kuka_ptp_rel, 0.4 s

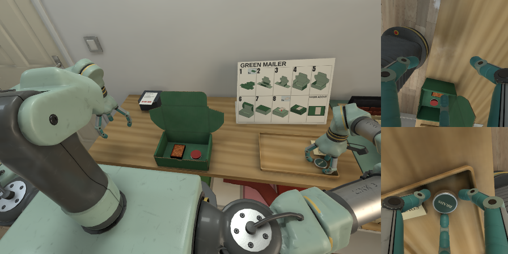R joints 94 68 -114 79 -109 83 36, 471 -531 819, 0 0 -100, -64 77 -1, 56, tips 0 -37 147, 31 18 146, -31 18 146. L joints 104 57 -93 114 -119 117 63, 437 294 991, 0 0 -100, 70 71 0, 100, tips 0 58 147, 50 -29 146, -50 -29 146. Torso joints 324. Base. Camera -69 -185 1506, 70 21 -69, 19 -98 -11

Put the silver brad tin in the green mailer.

R: PTP_REL {A1 -0.06, A2 0.02, A3 0.00, A4 0.06, A5 0.00, A6 -0.05, A7 0.07}
R: GRIP(35.6)
R: SET_thumb({thumb_x 0.0, thumb_y 13.0, thumb_z 0.0})
R: SET_index({index_x -11.2, index_y -6.0, index_z 0.0})
R: SET_middle({middle_x 11.3, middle_y -6.4, middle_z 0.1})
L: PTP_REL {A1 -0.01, A2 -0.07, A3 -0.02, A4 -0.10, A5 0.00, A6 0.00, A7 -0.03}
L: GRIP(100.5)
